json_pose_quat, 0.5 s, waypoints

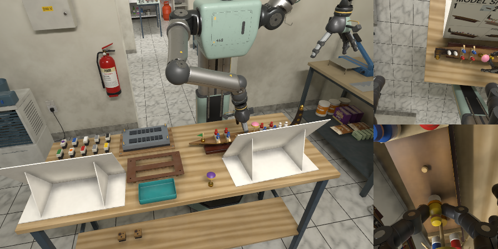R 354 33 92, 0 25 -97, -99 16 4, 11, tips 0 -16 144, 23 78 145, 0 13 146, -23 79 145. L 419 343 496, 0 0 -100, 0 -100 0, 126, tips 0 76 145, 23 -102 129, 0 -74 147, -23 -102 129. Base. Camera 1271 -446 850, -80 15 -58, 20 98 -3
{"right": {"position": [0.354, 0.033, 0.092], "rotation": [0.081, -0.640, 0.758, 0.096], "gripper": 0.011, "thumb": [0.000, -0.016, 0.144], "index": [0.023, 0.078, 0.145], "middle": [0.000, 0.013, 0.146], "ring": [-0.023, 0.079, 0.145]}, "left": {"position": [0.419, 0.343, 0.496], "rotation": [0.001, 1.000, 0.000, -0.001], "gripper": 0.126, "thumb": [0.000, 0.076, 0.145], "index": [0.023, -0.102, 0.129], "middle": [0.000, -0.074, 0.147], "ring": [-0.023, -0.102, 0.129]}, "base": [0.000, 0.000, 0.000]}

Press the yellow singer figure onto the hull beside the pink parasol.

{"right": {"position": [0.354, 0.034, 0.086], "gripper": 0.001, "thumb": [0.000, 0.010, 0.130], "middle": [0.000, -0.026, 0.122]}, "left": {"position": [0.418, 0.343, 0.496], "rotation": [0.000, 1.000, 0.000, -0.001], "index": [0.023, -0.103, 0.129], "ring": [-0.023, -0.103, 0.129]}}
